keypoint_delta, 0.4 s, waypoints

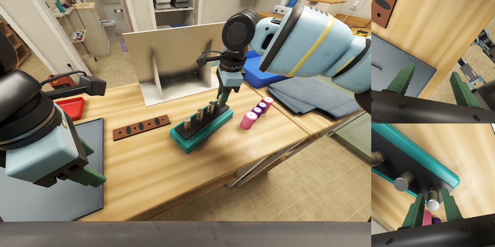R 128 293 350, 0 100 0, -1 0 100, 32. L -184 237 91, 0 100 0, 66 0 -75, 66. Base. Head 0 51. Camera 383, 0 77 63, 100 0 0

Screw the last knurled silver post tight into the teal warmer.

R500500499508500506492500496 L500500500
